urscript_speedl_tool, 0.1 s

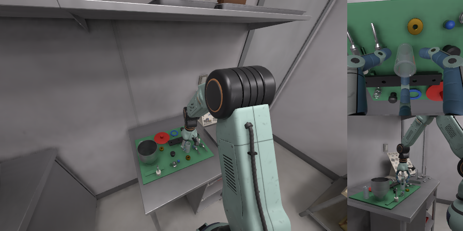R 91 595 477, 0 100 0, -98 0 18, 56, tips 0 -36 147, 31 18 147, -31 18 147. Base. Camera 665, 0 60 80, 100 0 0

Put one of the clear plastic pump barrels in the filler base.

speedl(in_tool([0.000, 0.000, 0.000, 0.00, 0.00, 0.00]), a=5)
rq_move(175)
set_thumb([0.000, 0.000, 0.000])
set_index([0.000, 0.000, 0.000])
set_middle([0.000, 0.000, 0.000])
set_base([0.000, 0.000, 0.00])
